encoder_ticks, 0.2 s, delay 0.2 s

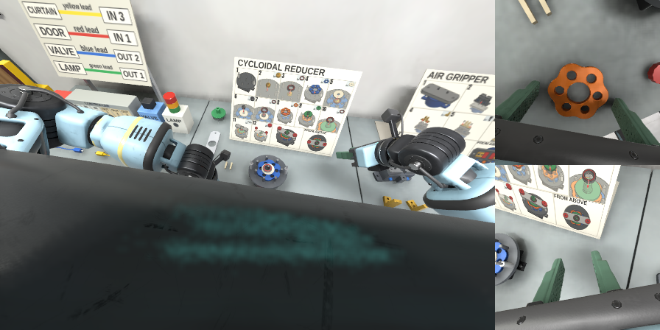R joints 36 54 -36 126 -131 72 24, 443 -235 995, 53 28 -80, 47 -88 0, 40. L joints 86 42 -115 126 -123 65 51, 302 154 870, 9 -8 -99, -66 -75 0, 104. Torso joints 519. Base. Camera 77 12 1430, 53 9 -84, 17 -99 0
2457,2664,1635,3477,552,2864,2321,40,3023,2525,740,3479,651,2792,2633,104,519,0,0,2048

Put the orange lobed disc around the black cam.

2458,2664,1635,3477,552,2864,2321,40,3014,2523,736,3473,640,2786,2632,104,519,0,0,2048
